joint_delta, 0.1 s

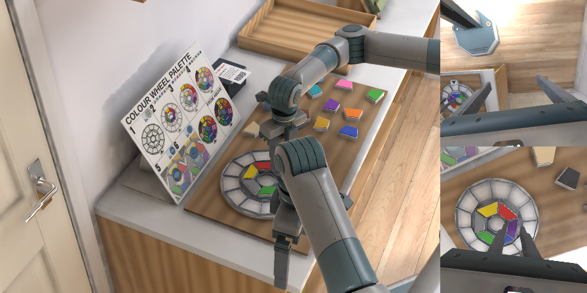R joints 75 22 -80 101 -103 97 111, 577 -48 68, 0 0 -100, -55 -83 0, 35. L joints 117 78 -85 122 -68 113 -132, 404 447 333, 0 0 -100, 0 100 0, 128. Torso joints 658. Base. Camera 236 1160 1302, 29 -67 -68, -93 -38 -3

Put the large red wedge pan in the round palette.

R505558506516512497417516 L500499500500500500501500 B500500500
